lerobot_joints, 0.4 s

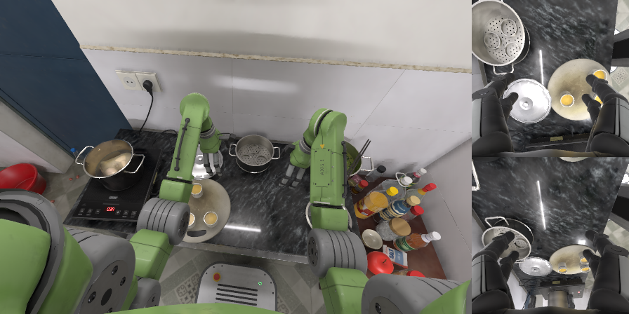R joints -2 -18 76 56 134 147 -49, 489 -135 972, 1 21 -98, -100 6 0, 113, tips 19 -65 147, 18 64 147, -18 65 147, -18 -64 147. L joints -3 -11 71 53 74 -148 65, 506 120 972, -1 -21 -98, -100 7 0, 113, tips 19 65 147, 18 -65 147, -18 -64 147, -18 65 147. Torso joints 761. Base. Camera 104 5 1596, 55 7 -83, 12 -99 0
{"right_j1.pos": -1.7, "right_j2.pos": -18.0, "right_j3.pos": 76.2, "right_j4.pos": 55.6, "right_j5.pos": 133.7, "right_j6.pos": 146.8, "right_j7.pos": -49.1, "right_grip.pos": 90, "right_thumb_x.pos": 18.8, "right_thumb_y.pos": -65.0, "right_thumb_z.pos": 146.7, "right_index_x.pos": 18.4, "right_index_y.pos": 64.2, "right_index_z.pos": 147.0, "right_middle_x.pos": -18.4, "right_middle_y.pos": 65.0, "right_middle_z.pos": 146.8, "right_ring_x.pos": -18.4, "right_ring_y.pos": -64.4, "right_ring_z.pos": 146.6, "left_j1.pos": -3.1, "left_j2.pos": -10.8, "left_j3.pos": 71.2, "left_j4.pos": 53.1, "left_j5.pos": 73.5, "left_j6.pos": -148.4, "left_j7.pos": 64.9, "left_grip.pos": 90, "left_thumb_x.pos": 18.7, "left_thumb_y.pos": 64.6, "left_thumb_z.pos": 146.8, "left_index_x.pos": 18.4, "left_index_y.pos": -64.6, "left_index_z.pos": 146.8, "left_middle_x.pos": -18.4, "left_middle_y.pos": -64.4, "left_middle_z.pos": 147.0, "left_ring_x.pos": -18.4, "left_ring_y.pos": 64.7, "left_ring_z.pos": 146.9, "t1.pos": 761.1, "forward.pos": 0.0, "left.pos": 0.0, "turn_left.pos": 0.0}

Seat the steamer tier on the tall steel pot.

{"right_j1.pos": -1.9, "right_j2.pos": -17.9, "right_j3.pos": 76.2, "right_j4.pos": 55.5, "right_j5.pos": 133.6, "right_j6.pos": 146.8, "right_j7.pos": -49.0, "right_grip.pos": 90, "right_thumb_x.pos": 18.8, "right_thumb_y.pos": -65.3, "right_thumb_z.pos": 146.6, "right_index_x.pos": 18.4, "right_index_y.pos": 64.9, "right_index_z.pos": 146.9, "right_middle_x.pos": -18.4, "right_middle_y.pos": 64.2, "right_middle_z.pos": 146.7, "right_ring_x.pos": -18.4, "right_ring_y.pos": -64.4, "right_ring_z.pos": 146.9, "left_j1.pos": -2.9, "left_j2.pos": -10.8, "left_j3.pos": 71.1, "left_j4.pos": 53.1, "left_j5.pos": 73.6, "left_j6.pos": -148.4, "left_j7.pos": 64.7, "left_grip.pos": 90, "left_thumb_x.pos": 18.7, "left_thumb_y.pos": 64.3, "left_thumb_z.pos": 146.7, "left_index_x.pos": 18.4, "left_index_y.pos": -64.8, "left_index_z.pos": 146.8, "left_middle_x.pos": -18.4, "left_middle_y.pos": -64.9, "left_middle_z.pos": 146.9, "left_ring_x.pos": -18.4, "left_ring_y.pos": 64.5, "left_ring_z.pos": 147.0, "t1.pos": 761.1, "forward.pos": 0.3, "left.pos": -18.1, "turn_left.pos": -0.1}
